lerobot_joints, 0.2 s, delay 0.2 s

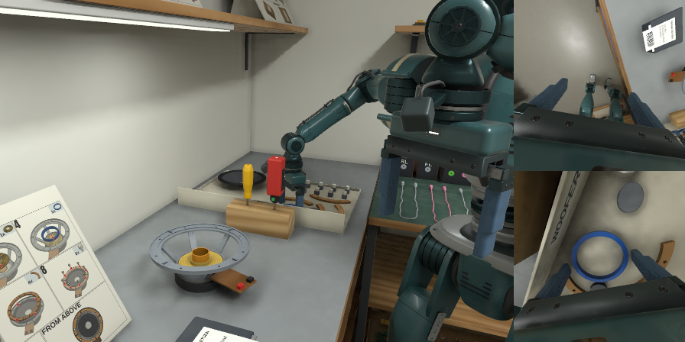R joints 90 128 -126 106 79 -55 -7, 95 -578 27, 0 0 -100, -20 -98 0, 110. L joints 102 32 -84 96 -78 101 -115, 457 120 335, 0 0 -100, 0 -100 0, 110. Torso joints 467. Base. Camera 852 353 524, -53 -79 -30, -83 55 2
{"right_j1.pos": 89.7, "right_j2.pos": 128.2, "right_j3.pos": -126.5, "right_j4.pos": 105.9, "right_j5.pos": 78.9, "right_j6.pos": -54.9, "right_j7.pos": -7.3, "right_grip.pos": 100, "left_j1.pos": 102.0, "left_j2.pos": 32.4, "left_j3.pos": -83.9, "left_j4.pos": 96.0, "left_j5.pos": -78.5, "left_j6.pos": 101.3, "left_j7.pos": -114.8, "left_grip.pos": 100, "t1.pos": 467.2, "forward.pos": 0.0, "left.pos": 0.0, "turn_left.pos": 0.0}

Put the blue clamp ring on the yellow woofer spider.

{"right_j1.pos": 90.1, "right_j2.pos": 127.6, "right_j3.pos": -127.7, "right_j4.pos": 105.4, "right_j5.pos": 78.6, "right_j6.pos": -54.0, "right_j7.pos": -7.1, "right_grip.pos": 100, "left_j1.pos": 102.0, "left_j2.pos": 32.4, "left_j3.pos": -83.9, "left_j4.pos": 96.0, "left_j5.pos": -78.5, "left_j6.pos": 101.3, "left_j7.pos": -114.8, "left_grip.pos": 100, "t1.pos": 467.2, "forward.pos": 0.0, "left.pos": 0.0, "turn_left.pos": 0.0}
